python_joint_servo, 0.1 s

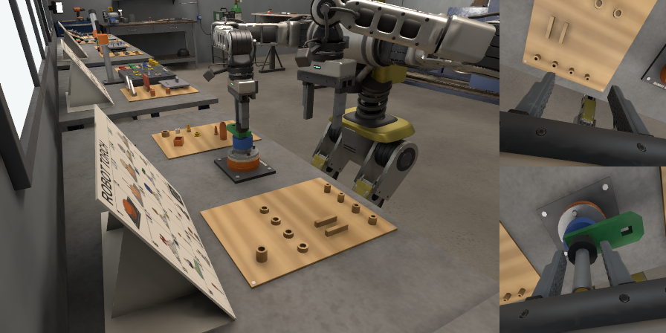R joints 92 15 -90 94 -88 90 -93, 420 -3 928, 0 0 -100, -16 -99 -1, 45. L joints 102 68 -84 117 102 -103 -120, 371 287 1010, 0 0 -100, 17 -99 0, 70. Torso joints 368. Base. Camera 814 836 1236, -40 -81 -44, -89 45 -2
right.servo_j([1.611, 0.268, -1.570, 1.636, -1.533, 1.574, -1.617])
right.gripper.move(0.045)
left.servo_j([1.773, 1.187, -1.464, 2.037, 1.776, -1.794, -2.092])
left.gripper.move(0.070)
torso.move(0.368)
base.move(0.000, 0.000, 0.000)

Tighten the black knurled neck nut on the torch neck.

right.servo_j([1.606, 0.263, -1.564, 1.632, -1.539, 1.587, -2.122])
